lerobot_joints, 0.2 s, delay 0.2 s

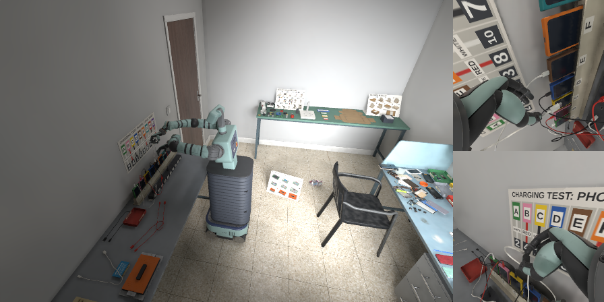R joints 102 16 -57 62 86 -53 82, 581 220 1173, -10 72 -69, 95 27 14, 0, tips 15 32 90, 17 44 92, 5 37 55. L joints 103 30 -94 84 99 -142 105, 584 151 1018, -1 87 -48, -100 -1 0, 28, tips 12 -19 104, 18 -59 105, 3 -59 105. Torso joints 236. Base. Camera -368 1616 2147, 19 -81 -55, -97 -22 -1
{"right_j1.pos": 102.2, "right_j2.pos": 16.3, "right_j3.pos": -56.6, "right_j4.pos": 62.5, "right_j5.pos": 85.7, "right_j6.pos": -52.5, "right_j7.pos": 82.1, "right_grip.pos": 0, "right_thumb_x.pos": 14.9, "right_thumb_y.pos": 31.7, "right_thumb_z.pos": 90.5, "right_index_x.pos": 16.7, "right_index_y.pos": 43.6, "right_index_z.pos": 91.5, "right_middle_x.pos": 5.4, "right_middle_y.pos": 36.8, "right_middle_z.pos": 54.6, "left_j1.pos": 102.8, "left_j2.pos": 30.3, "left_j3.pos": -94.2, "left_j4.pos": 84.0, "left_j5.pos": 99.4, "left_j6.pos": -141.5, "left_j7.pos": 104.8, "left_grip.pos": 35, "left_thumb_x.pos": 12.5, "left_thumb_y.pos": -18.8, "left_thumb_z.pos": 104.0, "left_index_x.pos": 17.7, "left_index_y.pos": -59.3, "left_index_z.pos": 105.4, "left_middle_x.pos": 3.3, "left_middle_y.pos": -59.3, "left_middle_z.pos": 104.9, "t1.pos": 235.6, "forward.pos": 0.0, "left.pos": 0.0, "turn_left.pos": 0.0}

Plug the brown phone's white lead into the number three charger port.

{"right_j1.pos": 102.2, "right_j2.pos": 16.3, "right_j3.pos": -56.6, "right_j4.pos": 62.6, "right_j5.pos": 85.7, "right_j6.pos": -52.5, "right_j7.pos": 82.2, "right_grip.pos": 1, "right_thumb_x.pos": 15.7, "right_thumb_y.pos": 35.8, "right_thumb_z.pos": 88.8, "right_index_x.pos": 17.0, "right_index_y.pos": 40.1, "right_index_z.pos": 89.6, "right_middle_x.pos": 5.4, "right_middle_y.pos": 36.8, "right_middle_z.pos": 54.5, "left_j1.pos": 104.6, "left_j2.pos": 30.7, "left_j3.pos": -94.6, "left_j4.pos": 85.2, "left_j5.pos": 102.2, "left_j6.pos": -142.8, "left_j7.pos": 106.1, "left_grip.pos": 34, "left_thumb_x.pos": 12.1, "left_thumb_y.pos": -18.9, "left_thumb_z.pos": 104.0, "left_index_x.pos": 17.6, "left_index_y.pos": -58.9, "left_index_z.pos": 105.4, "left_middle_x.pos": 3.3, "left_middle_y.pos": -59.4, "left_middle_z.pos": 104.8, "t1.pos": 235.6, "forward.pos": 0.0, "left.pos": -0.1, "turn_left.pos": 0.0}
